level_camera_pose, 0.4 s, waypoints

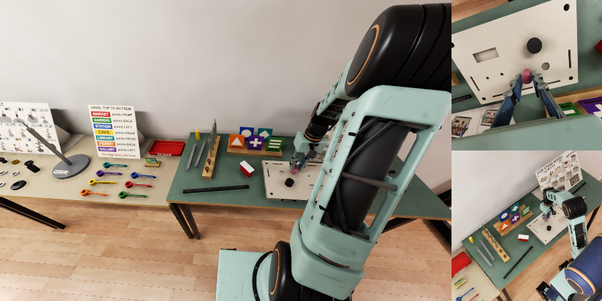R 327 551 434, 0 100 0, -100 0 7, 25. Base. Camera 618, 0 72 70, 100 0 0
R582638358500600500400500507025 B500500500

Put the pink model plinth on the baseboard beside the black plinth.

R582638358500600500400500507041
